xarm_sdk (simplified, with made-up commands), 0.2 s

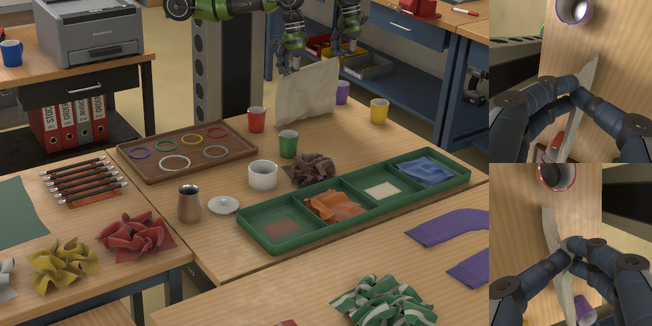R 275 -22 211, -34 0 -94, -94 1 34, 0, tips 0 -8 145, 12 5 147, -12 4 146. L 275 194 229, -34 0 -94, 93 12 -34, 0, tips 0 8 144, 12 -2 145, -12 -3 146. Base. Camera 1860 -1159 1003, -73 46 -50, 52 85 1
right.set_servo_cartesian([274.5, -21.6, 211.1, 160.2, -0.1, -90.4])
right.set_gripper_position(0)
right.move_thumb(0.0, -7.6, 145.4)
right.move_index(11.5, 5.1, 146.8)
right.move_middle(-11.5, 3.9, 146.2)
left.set_servo_cartesian([275.4, 194.2, 228.6, -160.3, -2.4, 96.3])
left.set_gripper_position(0)
left.move_thumb(0.0, 8.0, 144.3)
left.move_index(11.5, -1.7, 145.1)
left.move_middle(-11.5, -2.7, 146.0)
base.move(0.0, 0.0, 0.0)

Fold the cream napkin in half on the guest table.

right.set_servo_cartesian([301.9, -22.0, 200.7, 159.3, -0.1, -90.4])
right.move_thumb(0.0, 9.4, 136.7)
right.move_index(11.5, -8.8, 140.0)
right.move_middle(-11.5, -8.0, 140.6)
left.set_servo_cartesian([303.0, 194.5, 219.3, -159.3, -2.7, 96.3])
left.move_thumb(0.0, -7.2, 136.6)
left.move_index(11.5, 8.4, 139.8)
left.move_middle(-11.5, 9.6, 140.1)
base.move(0.0, 0.1, 0.0)
